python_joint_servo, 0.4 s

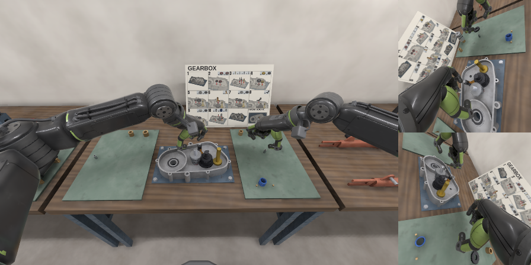R joints 85 63 -86 105 93 -54 -9, 493 -223 117, 0 0 -100, 66 75 0, 30, tips 15 16 107, 16 78 107, 6 43 74, -10 40 66, -21 39 59. L joints 83 30 -80 102 72 -70 24, 486 24 122, -6 11 -99, -67 74 12, 30, tips 16 -16 107, 16 -78 108, 6 -43 74, -10 -40 66, -21 -39 59. Torso joints 332. Base. Head 0 43. Camera 106 -2 537, 73 0 -68, 0 -100 0
right.servo_j([1.492, 1.092, -1.496, 1.827, 1.627, -0.945, -0.149])
right.gripper.move(0.030)
right.move_thumb(0.015, 0.016, 0.107)
right.move_index(0.016, 0.078, 0.107)
right.move_middle(0.006, 0.043, 0.074)
right.move_ring(-0.010, 0.040, 0.066)
right.move_little(-0.021, 0.039, 0.059)
left.servo_j([1.453, 0.523, -1.394, 1.780, 1.256, -1.229, 0.420])
left.gripper.move(0.030)
left.move_thumb(0.016, -0.016, 0.107)
left.move_index(0.016, -0.078, 0.108)
left.move_middle(0.006, -0.043, 0.074)
left.move_ring(-0.010, -0.040, 0.066)
left.move_little(-0.021, -0.039, 0.059)
torso.move(0.332)
base.move(0.000, 0.000, 0.000)
head.move(-0.001, 0.751)

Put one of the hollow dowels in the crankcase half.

right.servo_j([1.481, 1.104, -1.508, 1.783, 1.544, -0.926, -0.027])
right.move_index(0.016, 0.077, 0.107)
right.move_little(-0.021, 0.039, 0.060)
left.servo_j([1.447, 0.715, -1.382, 1.870, 1.237, -1.218, 0.479])
left.gripper.move(0.025)
left.move_thumb(0.016, -0.019, 0.107)
left.move_index(0.017, -0.073, 0.108)
left.move_ring(-0.010, -0.040, 0.065)
torso.move(0.331)
head.move(0.001, 0.751)
